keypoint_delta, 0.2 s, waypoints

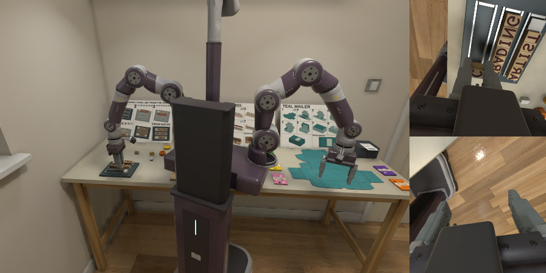R 548 527 764, 0 100 1, 90 0 -44, 94. L -445 607 993, 1 100 0, 7 0 100, 21. Base. Camera 674, 0 41 91, 100 -1 0

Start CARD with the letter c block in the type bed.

R500500500 L498502498499500494500499504 B500500500
